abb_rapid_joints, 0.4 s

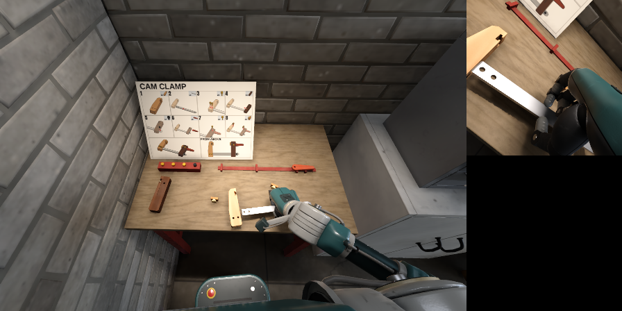R joints -14 51 -30 134 4 -64 52, 337 -165 31, 0 0 -100, 100 8 0, 7, tips 18 31 106, 18 63 107, 6 44 65, -10 41 57, -21 38 54. Torso joints 795. Base. Head -5 55. Camera 122 -10 676, 57 -4 -82, -8 -100 0
MoveAbsJ [-14.5,51.4,-30.2,133.7,3.7,-64.5,52.1], vmax, fine, tool0;
g_MoveTo 6.6;
Set_thumb [18.2,31.5,105.9];
Set_index [18.4,62.5,106.9];
Set_middle [6.4,43.7,64.5];
Set_ring [-9.6,41.1,57.5];
Set_little [-21.0,38.2,54.3];
Set_torso [795.3];
Set_base [0.0,0.0,0.0];
Set_head [-4.7,55.2];

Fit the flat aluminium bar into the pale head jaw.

MoveAbsJ [-16.6,51.4,-30.6,130.5,1.1,-60.5,52.8], vmax, fine, tool0;
g_MoveTo 0.0;
Set_thumb [18.2,34.9,103.8];
Set_index [19.1,57.7,104.8];
Set_middle [6.3,43.7,65.3];
Set_ring [-9.7,41.3,57.0];
Set_little [-20.4,38.2,54.6];
